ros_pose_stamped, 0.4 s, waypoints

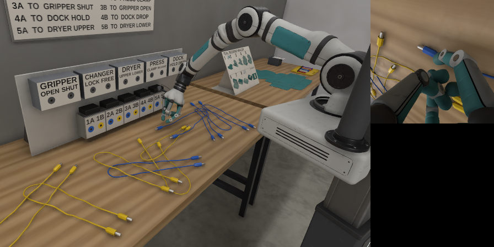R 698 195 48, -8 49 -87, -48 -78 -40, 32, tips 0 29 98, 15 -5 146, 16 22 108, -10 13 147, 14 5 119. Base. Camera -252 791 593, 71 -54 -45, -57 -82 9
pose: {position: {x: 0.6976, y: 0.1949, z: 0.0480}, orientation: {x: -0.939, y: 0.229, z: 0.100, w: 0.237}}
gripper: {position: 0.0319}
thumb: {thumb_x: 0.0000, thumb_y: 0.0287, thumb_z: 0.0984}
index: {index_x: 0.0149, index_y: -0.0047, index_z: 0.1465}
middle: {middle_x: 0.0157, middle_y: 0.0220, middle_z: 0.1081}
ring: {ring_x: -0.0095, ring_y: 0.0130, ring_z: 0.1468}
little: {little_x: 0.0142, little_y: 0.0047, little_z: 0.1187}
base: {forward: 0.0000, left: 0.0000, turn_left: 0.000}

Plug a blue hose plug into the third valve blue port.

pose: {position: {x: 0.6966, y: 0.2190, z: 0.0229}, orientation: {x: -0.945, y: 0.196, z: 0.107, w: 0.237}}
gripper: {position: 0.0315}
thumb: {thumb_x: 0.0000, thumb_y: 0.0279, thumb_z: 0.1004}
index: {index_x: 0.0150, index_y: -0.0046, index_z: 0.1464}
middle: {middle_x: 0.0156, middle_y: 0.0222, middle_z: 0.1082}
ring: {ring_x: -0.0097, ring_y: 0.0133, ring_z: 0.1463}
little: {little_x: 0.0156, little_y: 0.0054, little_z: 0.1164}
